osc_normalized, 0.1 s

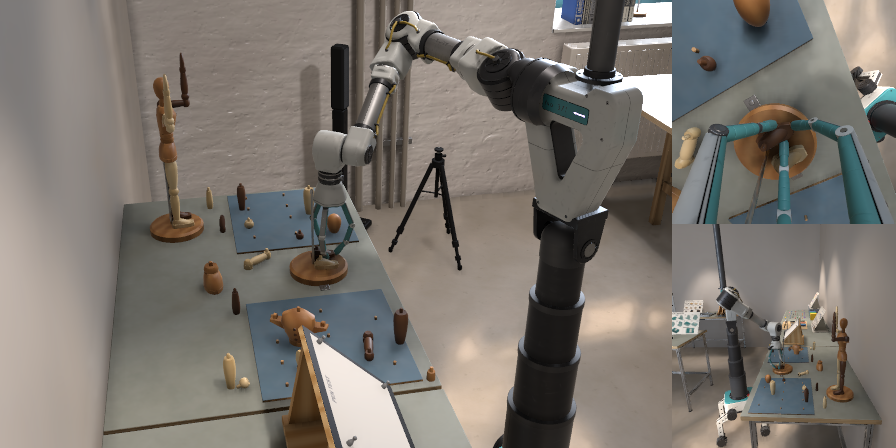R 293 -516 33, 1 -2 -100, -20 98 -2, 25, tips 0 -19 199, 15 9 199, -18 11 199. Base. Camera 1194 1003 1050, -46 -75 -47, -85 52 0

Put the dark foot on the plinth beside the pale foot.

[0.000, 0.000, 0.000, 0.000, 0.000, 0.000, 0.68, 0.000, -0.021, 0.003, 0.014, 0.006, 0.004, -0.018, 0.012, 0.004, 0.000, 0.000, 0.000]
